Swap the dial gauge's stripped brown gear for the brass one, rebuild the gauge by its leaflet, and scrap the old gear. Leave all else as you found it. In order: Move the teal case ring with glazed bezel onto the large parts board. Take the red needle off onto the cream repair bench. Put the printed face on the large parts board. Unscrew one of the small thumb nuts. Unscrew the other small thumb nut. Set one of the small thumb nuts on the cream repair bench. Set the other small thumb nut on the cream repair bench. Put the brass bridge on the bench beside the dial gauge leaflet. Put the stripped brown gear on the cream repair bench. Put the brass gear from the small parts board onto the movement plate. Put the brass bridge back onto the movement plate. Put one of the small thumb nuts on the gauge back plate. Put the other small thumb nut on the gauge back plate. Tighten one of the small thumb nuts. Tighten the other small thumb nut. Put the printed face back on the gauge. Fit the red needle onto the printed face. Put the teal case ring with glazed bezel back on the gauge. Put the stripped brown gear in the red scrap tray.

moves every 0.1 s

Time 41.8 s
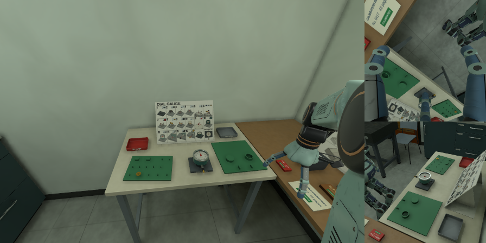C532 R598616342500600500406500465142t500418647i571541647m429541647e552521276 E479531

hold
B504501496
B515504486
B530508474
B543512463
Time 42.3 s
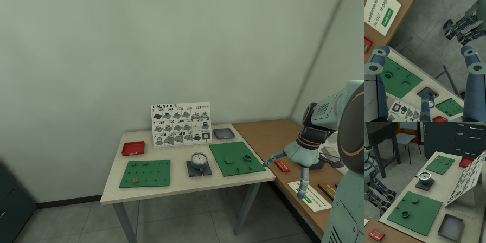C531 R597616342500600500406500465142t500418647i571541647m429541647e552521275 E479531

B552514455
B556515451
B554514453
B549512457
B539510466
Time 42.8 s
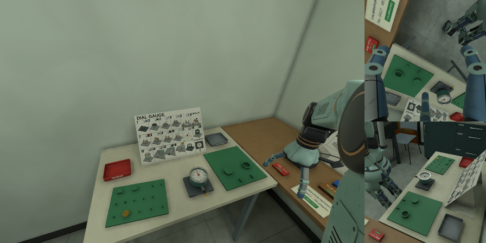C532 R598616342500600500406500465142t500418647i571541647m429541647e553521274 E479531

B524506478
B510503490
hold
hold
hold
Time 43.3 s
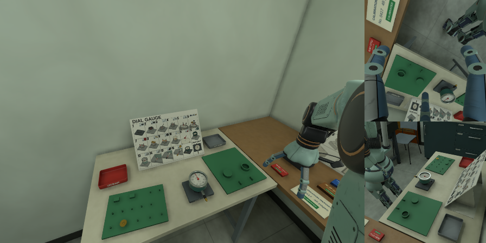C531 R598616342500600500406500465142t500418647i571541647m429541647e551521276 E479531

hold
hold
hold
E500502
E504518
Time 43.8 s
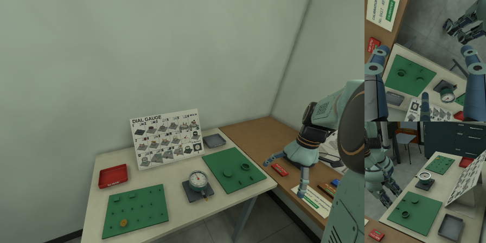C532 R598616342500600500406500465142t500418647i571541647m429541647e552521276 E479531

E509545
E514568
E515572
E511553
hold
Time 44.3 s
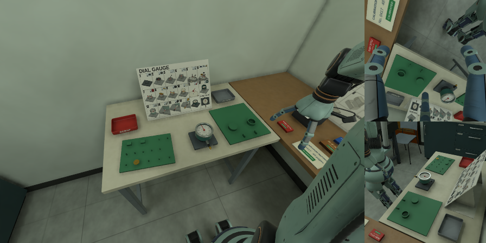C549 R605609338500600500404500471142t500418647i571541647m429541647e555514275 E483549

hold
hold
hold
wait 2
R494500502500502500500t500503500i497498500m503498500
R486500505500505500500t500512500i490494500m510494500
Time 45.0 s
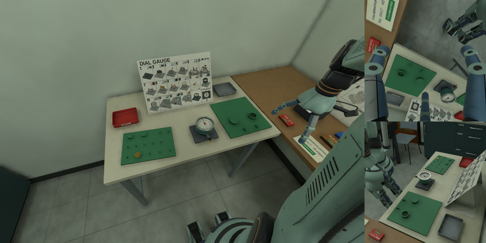C551 R604609338500600500404500472142t500419647i570540647m430540647e554514275 E483550

R473500509500508500500i490494500m510494500
R462500513500512500500t500510499i491495499m509495499
R452500516500515500500t500506500i497498500m503498500
R447499517500517501500t500505500i496498500m504498500
R445499517500518501500t500497501i495497501m505497501
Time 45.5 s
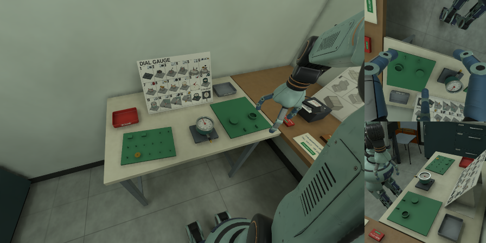C551 R583609345501600500400501496117t500434647i558533647m442533647e549513273 E483550

R444500518500518501500t500505502i484491501m516491501
R444500518500518501500t500501500i499499500m501499500
R444500519500518501500t500511500i489494500m510494500
R444500519501518501500t500500499i507504499m493504499
R442501519501518501500t500498499
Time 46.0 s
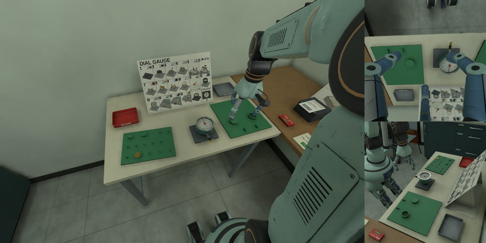C551 R552609355501600500405501530097t500440648i547527648m452527648e544513275 E483550

R444504518500517501500
R446509518500517501500
R457520515500514501500
R470531510500510501500
R484534506501505501500
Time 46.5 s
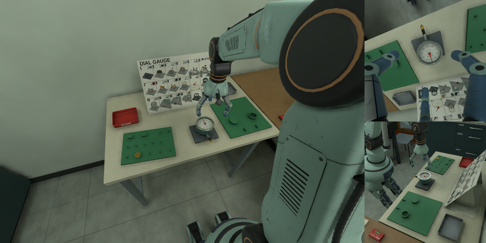C551 R527617363501600499416501555111t500436647i555532647m445532647e538518285 E483550

R494532503501502501500
R499531501
R501529501
R501524501
R500517500
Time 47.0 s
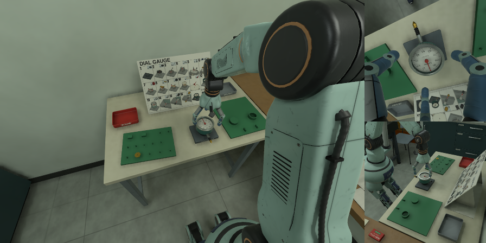C551 R526633364500600500417500556111t500436647i555532647m445532647e536522293 E483550

R500509500
hold
R500500500
hold
R500501500
R499508501
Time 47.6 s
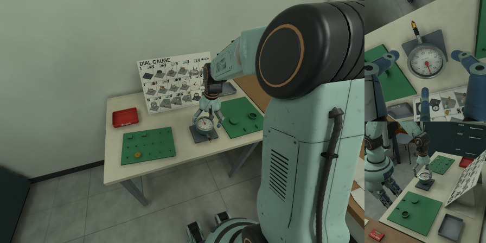C551 R525636364500600500417500556111t500436647i555532647m445532647e536523294 E483550

R497515502
R498522501
R499525500
R500519500
R500511500
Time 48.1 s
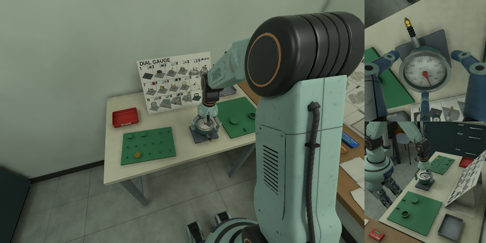C551 R525646365500600500417500556111t500436647i555532647m445532647e535527299 E483550

hold
hold
hold
R500500500500501500500t500507500i496498500m504498500
hold
Ri496498500m504498500
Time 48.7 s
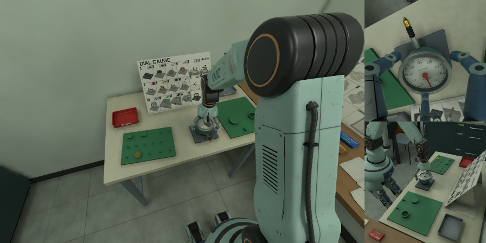C551 R525647365500600500418500557104t500442647i553530647m447530647e535527300 E483550

Rt500501500i496498500m504498500
Ri496498500m504498500
Rt500501500i496498500m504498500
Rt500502500i496498500m504498500
Rt500503500i496498500m504498500
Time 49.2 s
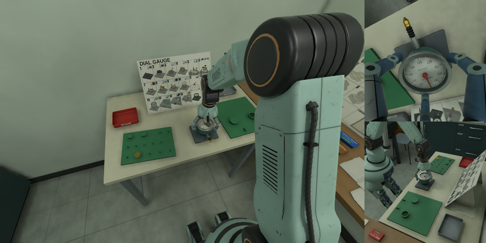C551 R525647365500600500418500557093t500444647i547527647m453527647e535527300 E483550

Rt500503500i496497500m504498500
Rt500503500i496497500m504497500
Rt500503500i496497500m504497500
Rt500504500i496498500m504497500
Rt500505500i499500500m500501500
Rt500505500i500501500m500501500
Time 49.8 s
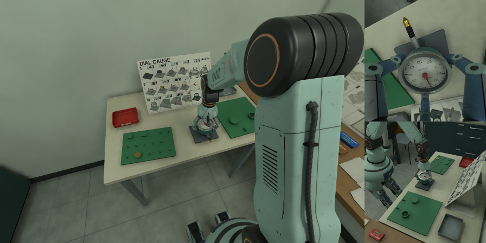C551 R525647365500600500418500557084t500450647i543525647m457525647e535527300 E483550

Rt500505499i492496499m508496499
Rt500516498i477486495m524486495
R500500500t500527493i464479487m536478487
Rt500531492i461478484m539477484
R500500500500497500500
R500500500500493500500
R500500500500491500500
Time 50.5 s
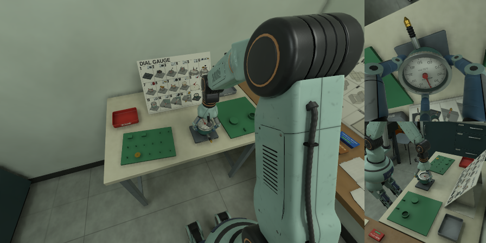C551 R525647365500600500415500553079t500452646i540524646m458523646e535527300 E483550

R500500500500490500500i463477485
R500499500500491500500i465476485m540481485
R501497501
R501495501i468473486m542483485
R501494501
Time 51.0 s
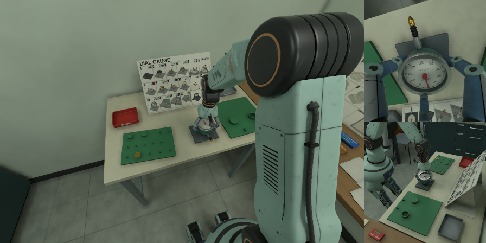C551 R525647364500600500411500545079t500452646i537526646m456521647e535527299 E483550

R501494501m543484484
hold
Ri468472485m543484484
hold
hold
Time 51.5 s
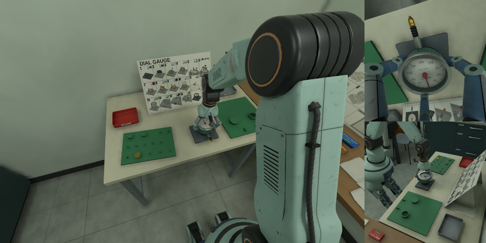C551 R525646365500600500411500545079t500453646i538526646m457522647e535527299 E483550

Ri468471485m544484484
R500496500
R500496500500499500500
R500494500500503500500
R500493500500507500500
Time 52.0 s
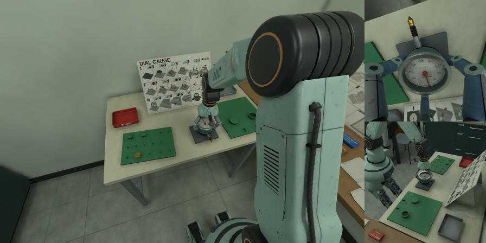C551 R525645365500600500412500548079t500452646i541523646m460524647e535526299 E483550

R500491500500508500500
R500489500500507500500i461477484m536480485
R500483500500504500500m534479486
R499480500i459479485m533478486
R500480499
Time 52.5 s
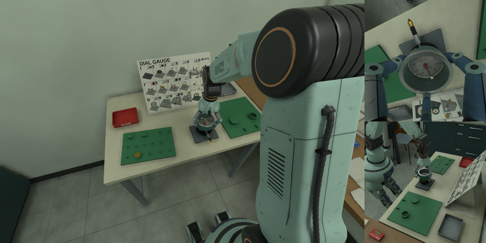C551 R525637365500600500418500557079t500452646i544522646m463526646e536524295 E483550

R500486499
R500492500i459478484m534478486
hold
hold
Ri458479484m534477486
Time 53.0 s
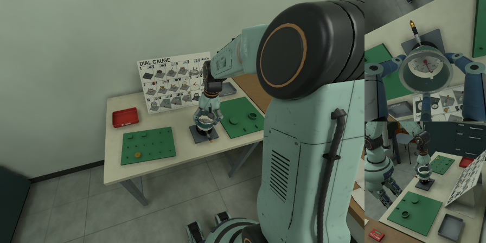C551 R525634365500600500417500556079t500452646i544522646m463526646e536523293 E483550

R502498502
R505497506
R511497515
R519498525
R528499535
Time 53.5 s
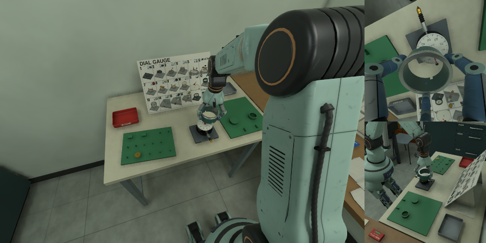C551 R531632373500600500417500556079t500452646i543523647m462525647e538525297 E483550

R535500543
R537500546i458479483m535477485
R537500547
R537502547
R536506544
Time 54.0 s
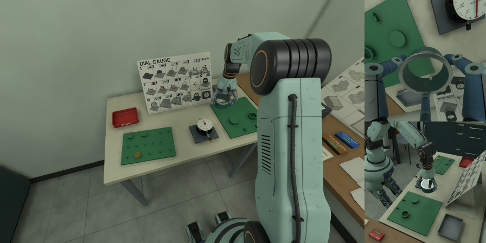C551 R551633398500600499417500556078t500453646i541524646m460524646e545540314 E483550

R530515537i460479484m536477485
R521525527
R512534516
R504539506
R500534501
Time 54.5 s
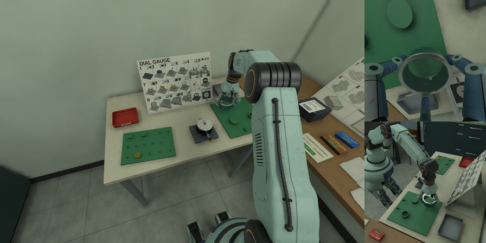C551 R559649408500600500417500556078t500452646i541524646m460524646e551557326 E483550

R499525500
R499517499
R500510499
hold
R500501500t500522496i469483491m529482491
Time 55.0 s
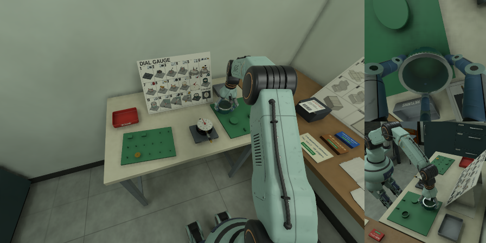C551 R559656408500600500417500556080t500452646i542524647m459524647e551560328 E483550

Rt500508499i489494499m510494499
Rt500499500i501500500m499500500
Rt500497500i502502500m498501500
Rt500496500i504502500m496502500
Rt500484500i514508500m485508500
Rt500486500i513507500
Rt500492500i508504500m491505500
Rm498501500
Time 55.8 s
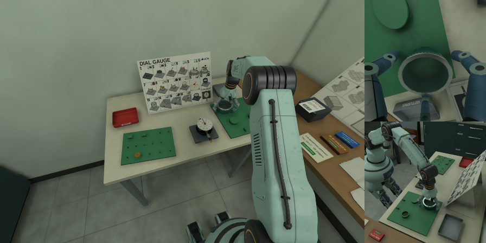C551 R559656408500600500417500556112t500436647i556532647m444532647e551560328 E483550

hold
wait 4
R500493500
R500483500
R500468500500501501500
R498457498500502501500
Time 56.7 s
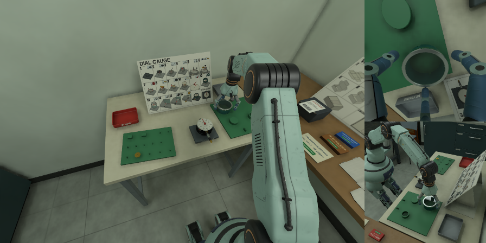C551 R559648408499600500418499557112t500436647i556532647m444532647e551557326 E483550

R491458489500505500500
R482466478500510499500
R472479465499516500500
R465491456499520500500
R461497451499522500500
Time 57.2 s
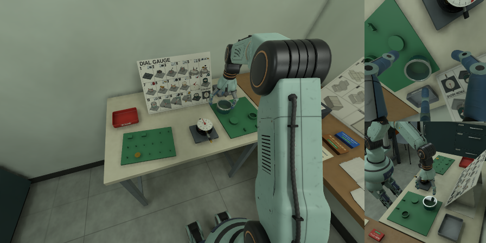C551 R548633393500600501433499574112t500436647i556532647m444532647e545538313 E483550

R461498451499523500500
R461499451499523500500
R464501455499521500500
R470503463499517500500
R478503473499512501500
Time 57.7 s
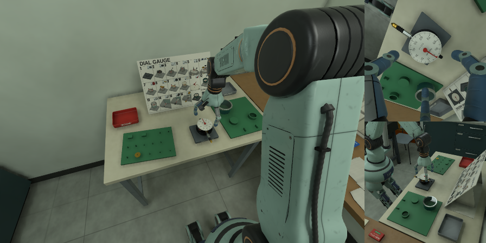C551 R528633369501600501467500594112t500436647i556532647m444532647e537524296 E483550

R488505485499507501500
R496507494
R499506499
R500502500500500500500
R500500500
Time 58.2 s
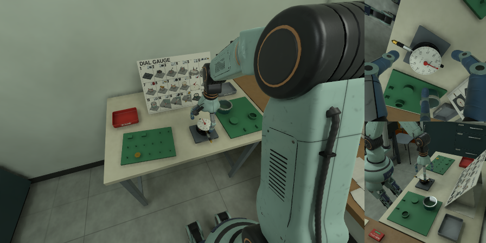C551 R525636365500600500473500596112t500436647i556532647m444532647e536523294 E483550

hold
hold
Rt500497501i502502500m498501500
Rt500491501i507504500m493504500
Rt500487500i512507500m488507500
Rt500488500i512507500m488507500
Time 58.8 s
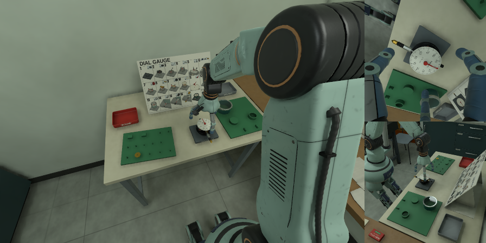C551 R525636365500600500473500596135t500425647i565538647m434538647e536523294 E483550

Ri508505500
Rt500495500m497502500
hold
hold
R500501500t500506500i495497500m505497500
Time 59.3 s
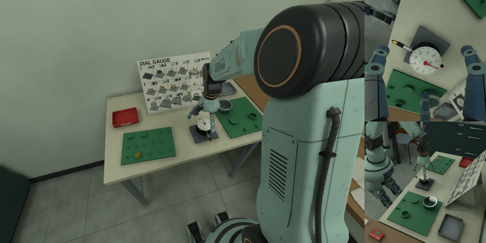C551 R525636365500600500473500596142t500418647i571541647m429541647e536523294 E483550

R500502500t500513500i490494500m510494500
R500503500i491495499m509495499
R500503500t500508499i492495499m508495499
R500503500t500505499i491495499m509495499
R500503500t500505500i490494500m510494500
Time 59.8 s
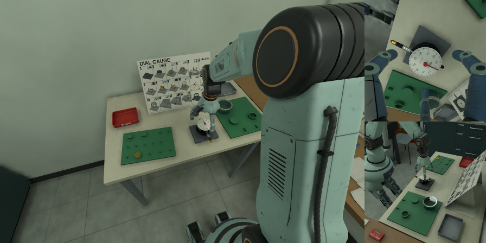C551 R525637365500600500473500596113t500434647i555532646m445532646e536524295 E483550

R500503500t500506500i489494500m510494500
R500503499t500507500i489494500m511494500
R500503499t500508500i490494500m510494500
R499502500t500508500i490494498m510494498
R499502500t500508500i490494494m510494494
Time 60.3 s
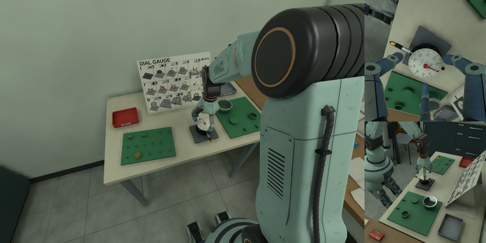C551 R525639365500600500473500596081t500445647i539523645m461523645e536524296 E483550

R500503500t500509500i490494490m510494490
R500503500t500509500i489493489m511493489
R500503500t500511494i490494492m510494492
R500503499t500512490i491495496m509495496
R500502499t500512488i492496499m508496499
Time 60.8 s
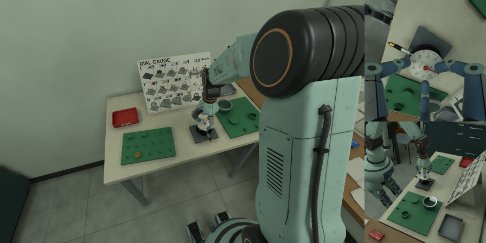C551 R525640364500600500473500596044t500463639i523513633m477513633e536525296 E483550

R500502500t500512491
R500503500t500509496i495497500m505497500
Rt500507499
R500502500t500505500
Rt500504500i497498500m503498500
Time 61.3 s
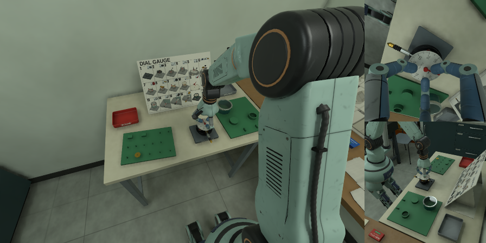C551 R525642364500600500473500596026t500476633i517510633m483510633e535525297 E483550

Rt500507500
hold
Rt500500499i499499499m501499499
Rt500502498i496498497m504498497
R500504500t500502500i500500499m500500499
R500508500i501501501m499501501
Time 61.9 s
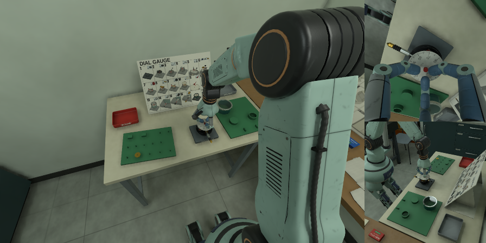C551 R525642364500600500473500596016t500482632i513507631m487507631e535525297 E483550

R500509500
R500506500
R500503500
hold
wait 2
Rt500505500i496497500m504497500
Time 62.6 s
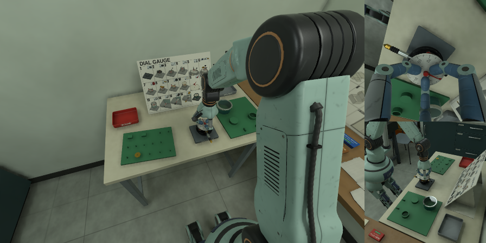C551 R525645364500600500473500596018t500483633i515509633m485509633e535526299 E483550

hold
Rt500505500i496497500m505497500
Rt500505500i495498500m505498500
Rt500505500i495498500m505498500
R500500500504499501500t500501499i497499498m503499498
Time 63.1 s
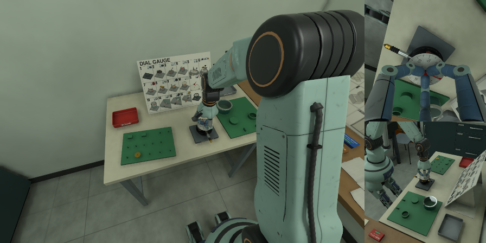C551 R525645364500600500473500596006t500490633i510506634m490506634e535526299 E483550

R500501500507499502500t500504495i493496493m508496493
R500501498510500503500t500508493i488493489m512493489
R500500498513500504500m512493490
R500500498514500504500t500509494
R500499499513500504500
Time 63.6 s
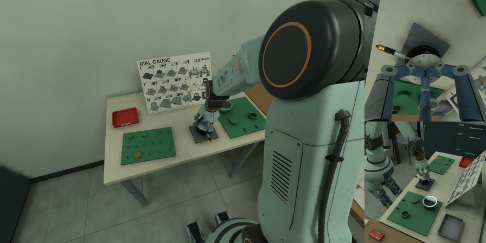C551 R524645364494598520473479594004t500490632i509505632m491505632e537522292 E483550

R500500499510500503500
R500500499505500502500i488493491
R500499500497500499500
R500499502489500497500
R499498502485500496500
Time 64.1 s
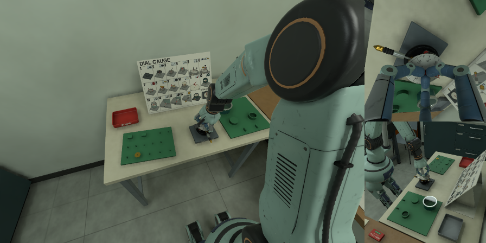C551 R524644364494597522473477594004t500490632i509505632m491505632e537521291 E483550

R499498502484500495500
R500498502486500495500
R500498501489500497500
hold
hold
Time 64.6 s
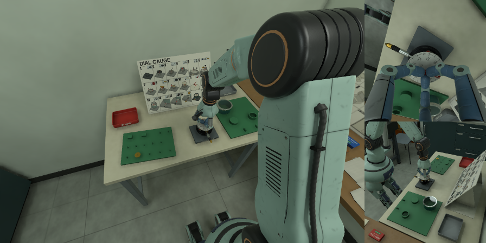C551 R524643364500600500472500596004t500490632i509505632m491505632e535526297 E483550

hold
hold
R500495500
R499490502
R494489508
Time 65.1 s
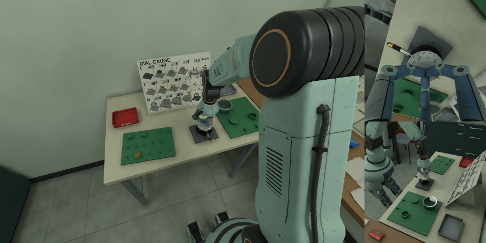C551 R524641365500600500472500596004t500490632i509505632m491505632e535525297 E483550

R488492517
R479495528
R472497537
R468501541i489492490m512492490
R468507542500500500500
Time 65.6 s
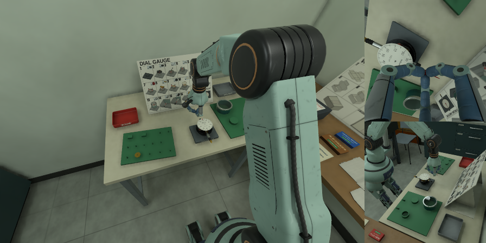C551 R512638380500600500472500596004t500490632i509505632m491505632e530534307 E483550

R473519535
R481529525
R490536513
R497539505
R500535501
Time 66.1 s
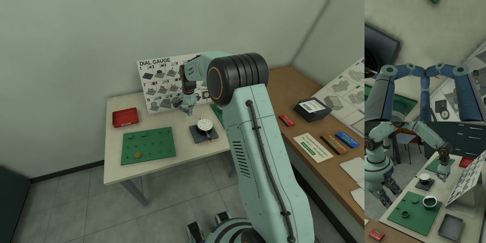C551 R504654392500600499472501596004t500490632i509505632m491505632e525550319 E483550

R500530500
R500520500
R500511500
hold
Rt500507495i492494493m509494493
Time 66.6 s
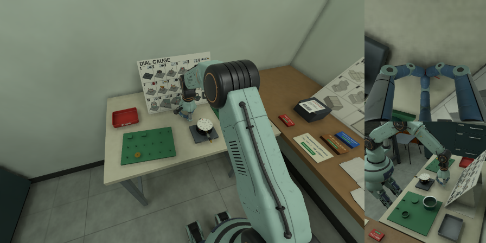C551 R504664392500600500472500596004t500490632i509505632m491505632e524554322 E483550

R500500500t500502499i497498498m503498498
Rt500499500i501501500m499500500
Rt500497500i503502500m497502500
Rt500494500i505503500m495503500
Rt500493500i506503500m494504500
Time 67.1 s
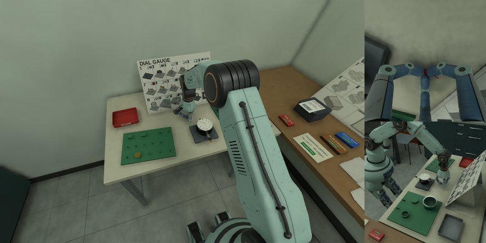C551 R504664392500600500472500596010t500487632i511507632m489506632e524554322 E483550

hold
hold
Ri501501501m499501501
hold
hold
R500493500
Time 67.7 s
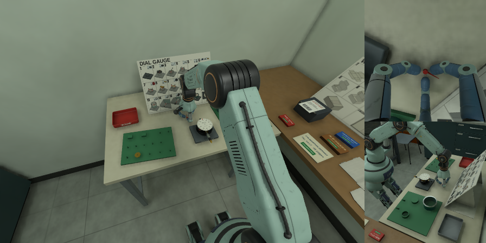C551 R504663392500600500472500596020t500482632i516509633m484509633e524554322 E483550

R500484500
R500469499
R501457498
R503449495
R508449489
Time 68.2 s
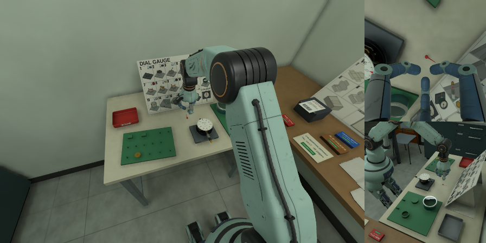C551 R504642390500600501472499596020t500482632i516509633m484509633e526545316 E483550

R518460476
R527476465
R532489458
R534497455
R529502462
